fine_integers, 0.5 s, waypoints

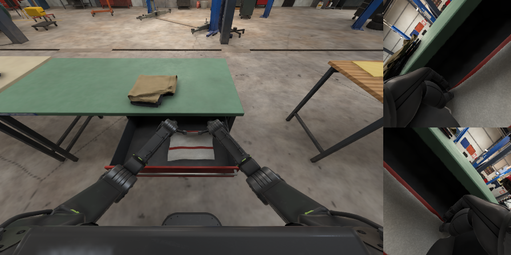R 612 -115 732, 6 -7 -100, 100 0 6, 3, tips 11 28 105, 17 43 106, 3 43 107, -10 39 102, -23 40 92. L 613 109 733, 6 7 -100, -100 0 -6, 1, tips 15 -37 102, 18 -52 107, 3 -49 107, -11 -42 103, -23 -42 92. Base. Head 0 52. Camera 130 0 1384, 62 0 -78, 0 -100 0
61249,-11550,73226,21539,21565,-70,289,1138,2785,10536,1747,4336,10585,255,4331,10707,-1039,3867,10225,-2283,3961,9176,61252,10896,73335,-21566,21545,139,84,1548,-3715,10174,1755,-5204,10654,254,-4915,10661,-1088,-4218,10294,-2290,-4166,9188,0,0,0,10,8995

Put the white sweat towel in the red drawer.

64078,-11533,69309,21707,21760,-487,0,1854,7041,8099,1541,1975,9325,487,2777,9858,-1096,3762,10257,-2289,3956,9175,64019,10876,69378,-21735,21753,539,0,1819,-6498,8418,1568,-2598,9455,420,-3512,9929,-1014,-4134,10261,-2292,-4161,9188,1,0,0,-20,8995
